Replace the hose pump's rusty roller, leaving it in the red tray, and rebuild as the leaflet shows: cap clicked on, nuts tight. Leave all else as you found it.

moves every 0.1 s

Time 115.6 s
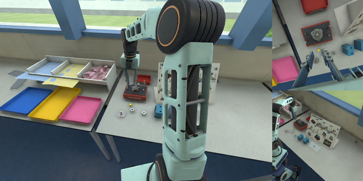C543 R491609389500600500599500485033e522513308

R520504535
R513507523
R506506511
R502503504
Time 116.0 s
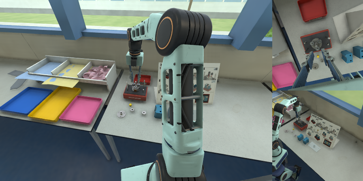C543 R496611397500600500599500485033e524518317

hold
hold
hold
R500507500
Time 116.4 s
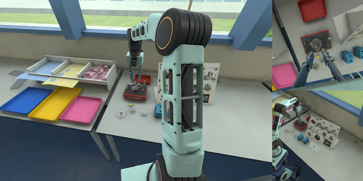C543 R496611398500600500599500484033e524518317

R500517500
R500527500
R500532500
R500528500
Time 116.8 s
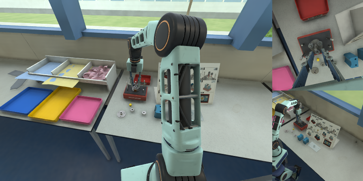C543 R496623397500600500599500484033e523520319

R500518500
R500510500
R500505500
hold
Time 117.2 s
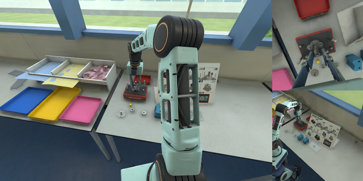C543 R496627397500600500599500484033e523522321

hold
R500500500500500500476
hold
hold
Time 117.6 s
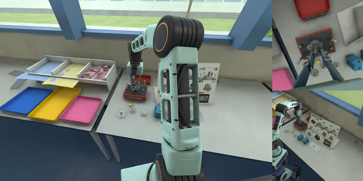C543 R496627398500600500599500484020e523522321

hold
hold
hold
R500499500
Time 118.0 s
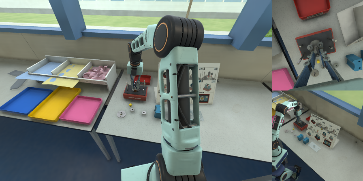C543 R496627398500600500599500484020e523522321

R500495500
R500489500
R500481500
R500475500
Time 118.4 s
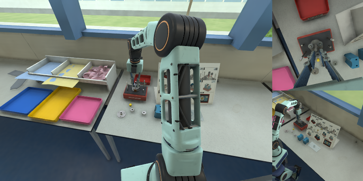C543 R496621398500600500599500484020e523520320

R500472500
R500472500
R500478500
R500486499
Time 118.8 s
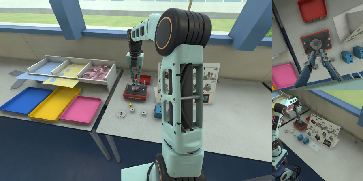C543 R496611398500600501599500484020e523518317

R500493500
hold
hold
hold
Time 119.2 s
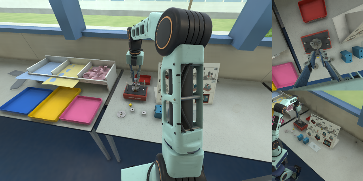C543 R496610398500600500599500485020e523518316

R502497492
R505496483
R511499467
R515507455
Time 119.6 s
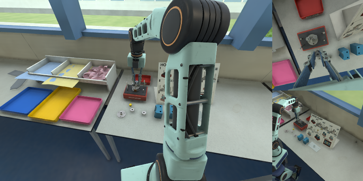C543 R500610387500600501599500484020e525513309

R515523455499500500500
R513540461
R510554473e506501501
R506557483
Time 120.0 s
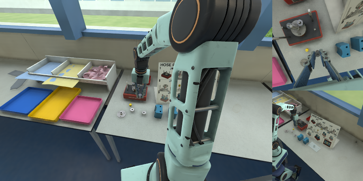C543 R505628373500600500599500484020e527509301

R503558490
R501553495
R501537499
R501524499
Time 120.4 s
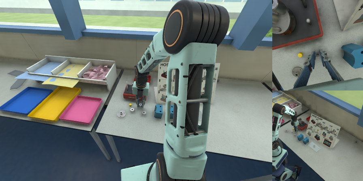C543 R505648370500600499599500484020e527515311

R500512500
R500506500
hold
hold
hold
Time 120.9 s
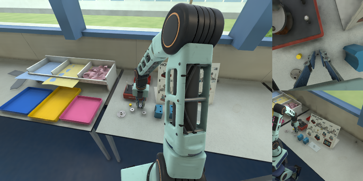C543 R505650370500600500599500484020e526516314

R500500500500500500515
R500500500500500500513
hold
hold
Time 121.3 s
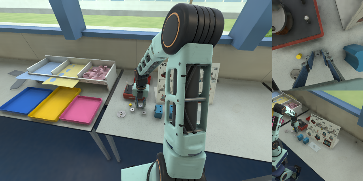C543 R505650370500600500599500484033e526516313

R500496500
R500488500
R500475501
R499460501500499500500
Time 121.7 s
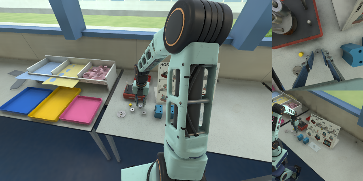C543 R505643371500600500599500485033e527514310

R498449504500496500500
R496444509500491500500
R494445519499484500500
R490449529499476500500
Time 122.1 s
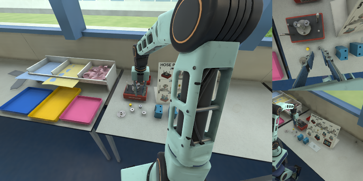C543 R503619377500600500600500503033e527509301

R486460539499468500500
R483475548499460499500
R482487553500456499500
R483498550500459500500
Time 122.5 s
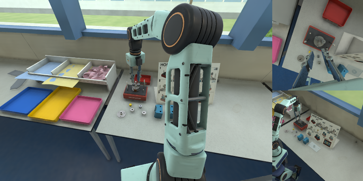C543 R496609397500600500582500557033e527517314

R487504539500467500500e501529538
R491509526500478500500
R496508513501489500500
hold
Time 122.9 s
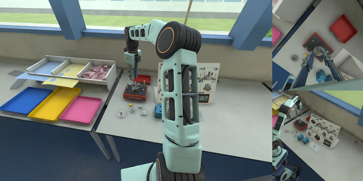C543 R493611406501600500563500578033e527526326

hold
hold
R500508501
R499516501
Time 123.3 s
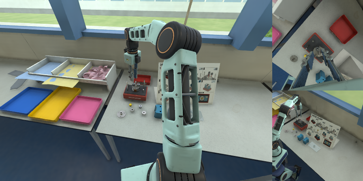C543 R493614406500600500563500578033e527526327

R499526501
R500530501
R501527500
R500518500
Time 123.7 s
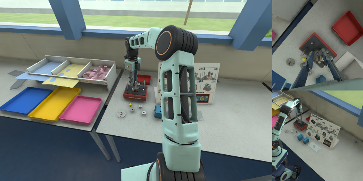C543 R493625406500600500563500578033e527529329

R500509500
R500504500
R500502500
hold
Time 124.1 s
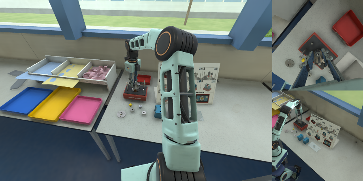C543 R493627407500600500563500578033e527530330

R500500500500500500477
hold
hold
hold
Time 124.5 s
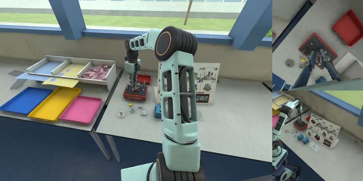C543 R493627407500600500563500578019e527530330

hold
hold
R500499500
R500495500
R500490500
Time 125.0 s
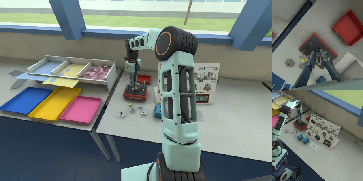C543 R493626406500600500563500578019e527529330

R500482500
R500475500
R500471500
R500472500
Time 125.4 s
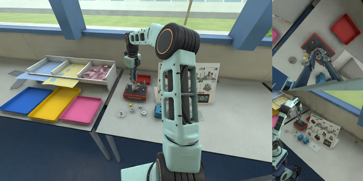C543 R493616407500600500563500578019e527527327

R500479500
R500486500
R500493500
hold
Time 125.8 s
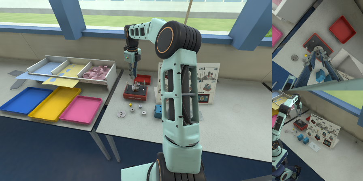C543 R493609407500600500563500578019e526526326

hold
hold
R504498495
R510496488
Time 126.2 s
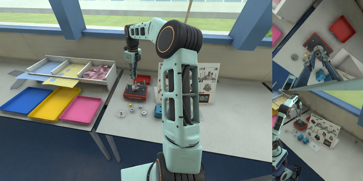C543 R494609405501600500563500578019e527525325

R520495476
R528498465
R534502458
R535506456
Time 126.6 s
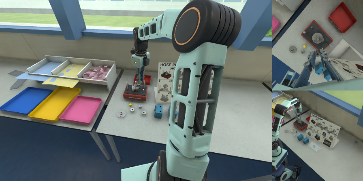C543 R506609390500600501563499578019e532515311

R535513457
R534522459
R529532466
R524542472499500500500
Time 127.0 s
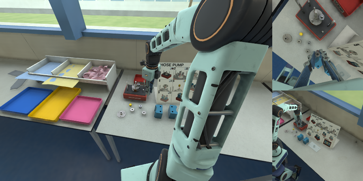C543 R520620374500600501563499578019e535508298

R515543483
R508542491e510508516
R502536497
R500530500
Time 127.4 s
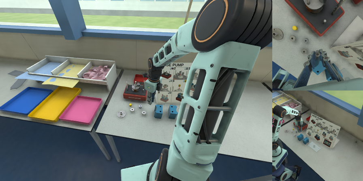C543 R523637370500600500563500578019e538511303

R500528500
R500527500
R500522500
R500515501
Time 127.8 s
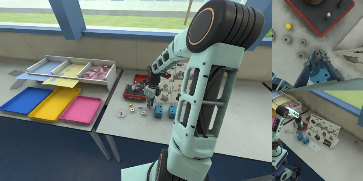C543 R523648370500600500563500578019e540515310

R500509500
R500504500
hold
hold
hold
